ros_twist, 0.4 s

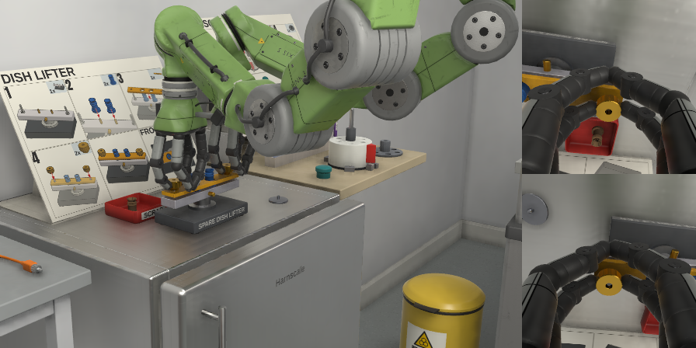R 490 -115 90, 0 0 -100, -4 100 0, 0, tips 18 -4 146, 18 7 146, -18 18 146, -18 -18 146. L 504 29 92, 0 0 -100, -2 100 0, 0, tips 19 5 145, 18 -6 146, -18 -18 146, -18 17 146. Base. Camera -214 927 422, 51 -82 -27, -85 -53 1

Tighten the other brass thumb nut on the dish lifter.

right_twist: {linear: {x: 0.000, y: 0.000, z: 0.000}, angular: {x: 0.00, y: 0.00, z: 0.00}}
right_gripper: {position: 0.000}
right_thumb: {thumb_x: 0.000, thumb_y: 0.000, thumb_z: 0.000}
right_index: {index_x: 0.000, index_y: 0.000, index_z: 0.000}
right_middle: {middle_x: 0.000, middle_y: 0.000, middle_z: 0.000}
right_ring: {ring_x: 0.000, ring_y: 0.000, ring_z: 0.000}
left_twist: {linear: {x: 0.010, y: 0.022, z: -0.001}, angular: {x: -0.01, y: -0.01, z: -1.44}}
left_gripper: {position: 0.000}
left_thumb: {thumb_x: 0.000, thumb_y: 0.000, thumb_z: 0.000}
left_index: {index_x: 0.000, index_y: 0.000, index_z: 0.000}
left_middle: {middle_x: 0.000, middle_y: 0.000, middle_z: 0.000}
left_ring: {ring_x: 0.000, ring_y: 0.000, ring_z: 0.000}
cmd_vel: {linear: {x: 0.000, y: 0.000}, angular: {z: 0.000}}
